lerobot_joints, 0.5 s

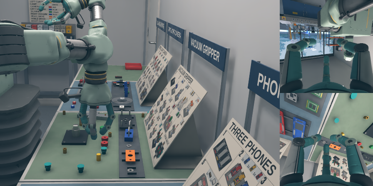R joints 119 48 -114 112 -102 98 125, 449 -246 154, -1 1 -100, 10 99 1, 27, tips 0 -24 146, 18 10 146, -18 10 146. L joints 89 -9 38 102 -75 159 95, 214 275 440, -85 -32 -41, 50 -73 -46, 64, tips 0 41 147, 34 -20 146, -34 -20 147. Torso joints 332. Base. Camera 504 -1087 523, 8 96 -28, 100 -7 4
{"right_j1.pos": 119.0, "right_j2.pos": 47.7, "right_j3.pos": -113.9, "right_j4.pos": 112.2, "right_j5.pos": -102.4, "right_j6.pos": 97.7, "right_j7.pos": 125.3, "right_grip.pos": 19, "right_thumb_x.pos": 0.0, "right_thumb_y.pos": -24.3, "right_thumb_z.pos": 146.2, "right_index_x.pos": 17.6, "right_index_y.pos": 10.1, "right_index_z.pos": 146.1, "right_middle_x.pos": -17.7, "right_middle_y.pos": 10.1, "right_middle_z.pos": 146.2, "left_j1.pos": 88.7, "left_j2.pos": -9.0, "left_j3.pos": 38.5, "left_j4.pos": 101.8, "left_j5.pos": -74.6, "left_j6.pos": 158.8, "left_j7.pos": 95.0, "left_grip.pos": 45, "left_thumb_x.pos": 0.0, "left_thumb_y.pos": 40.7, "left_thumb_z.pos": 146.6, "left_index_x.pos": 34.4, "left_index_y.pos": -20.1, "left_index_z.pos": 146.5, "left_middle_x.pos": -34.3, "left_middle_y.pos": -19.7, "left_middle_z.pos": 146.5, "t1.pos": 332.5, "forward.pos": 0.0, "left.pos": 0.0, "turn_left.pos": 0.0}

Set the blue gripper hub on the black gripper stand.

{"right_j1.pos": 119.4, "right_j2.pos": 48.5, "right_j3.pos": -115.6, "right_j4.pos": 111.8, "right_j5.pos": -102.4, "right_j6.pos": 96.6, "right_j7.pos": 124.2, "right_grip.pos": 19, "right_thumb_x.pos": 0.0, "right_thumb_y.pos": -22.0, "right_thumb_z.pos": 146.2, "right_index_x.pos": 18.2, "right_index_y.pos": 9.9, "right_index_z.pos": 146.4, "right_middle_x.pos": -18.2, "right_middle_y.pos": 9.9, "right_middle_z.pos": 146.4, "left_j1.pos": 75.5, "left_j2.pos": 19.1, "left_j3.pos": 1.9, "left_j4.pos": 100.5, "left_j5.pos": -87.7, "left_j6.pos": 165.1, "left_j7.pos": 46.1, "left_grip.pos": 46, "left_thumb_x.pos": 0.0, "left_thumb_y.pos": 41.5, "left_thumb_z.pos": 146.0, "left_index_x.pos": 35.1, "left_index_y.pos": -20.6, "left_index_z.pos": 146.6, "left_middle_x.pos": -35.1, "left_middle_y.pos": -20.3, "left_middle_z.pos": 146.7, "t1.pos": 333.4, "forward.pos": 0.0, "left.pos": 0.2, "turn_left.pos": 0.0}
